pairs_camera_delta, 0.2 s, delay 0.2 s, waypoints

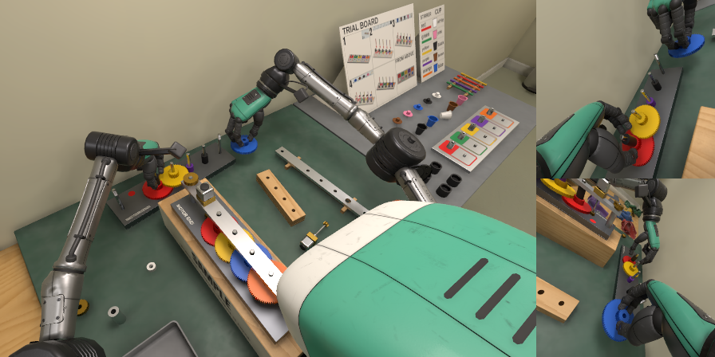R -61 -107 804, -12 67 73, -87 29 -41, 16, tips 14 33 124, 24 64 126, 6 65 125, -10 43 56, -22 42 51. L -271 -4 717, -7 65 76, 10 76 -64, 32, tips 15 -23 124, 24 -70 126, 6 -70 125, -10 -40 66, -21 -39 59. Base. Camera 621, 8 -66 -75

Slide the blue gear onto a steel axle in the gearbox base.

R: position x=+0 y=+0 z=+0 grip=-14 thumb thumb_x=+0 thumb_y=+8 thumb_z=-3 index index_x=-2 index_y=-6 index_z=-2 middle middle_x=+1 middle_y=-3 middle_z=-2 ring ring_x=+1 ring_y=-1 ring_z=+1 little little_x=+1 little_y=-1 little_z=+1 | L: position x=+1 y=-13 z=-16 thumb thumb_x=+0 thumb_y=+1 thumb_z=+0 index index_x=+0 index_y=-1 index_z=+0 middle middle_x=+0 middle_y=+1 middle_z=+0 ring ring_x=+0 ring_y=+0 ring_z=+0 little little_x=+0 little_y=+0 little_z=+0 | base forward=+0 left=+0 turn_left=+0.0
